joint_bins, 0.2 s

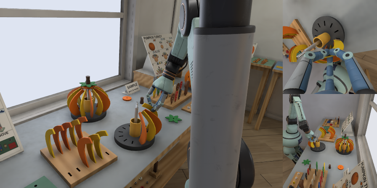R joints 52 24 99 30 70 84, 336 -293 144, 15 40 -90, -86 -40 -32, 1, tips 0 -8 146, 6 2 145, -10 6 147. Torso joints 260. Base. Camera -90 413 564, 53 -75 -40, -80 -60 8

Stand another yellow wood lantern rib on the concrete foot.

127 129 128 128 127 128 2 128 128 128 128 128 128 129 128 127 128 128 128 128
